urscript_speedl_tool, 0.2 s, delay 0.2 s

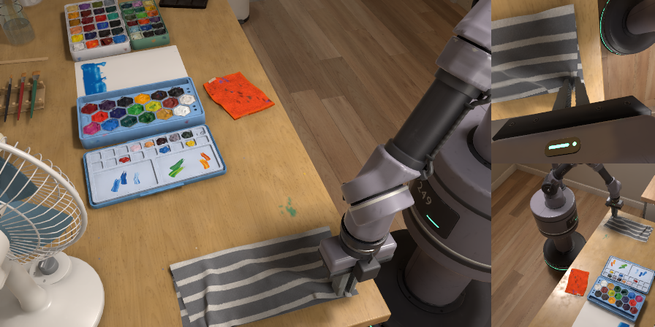R 174 716 359, 0 100 0, 95 0 31, 10. Camera 1480, 0 74 68, 100 0 0

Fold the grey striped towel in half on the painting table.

speedl(in_tool([0.000, 0.000, 0.000, 0.00, 0.00, 0.00]), a=5)
rq_move(255)
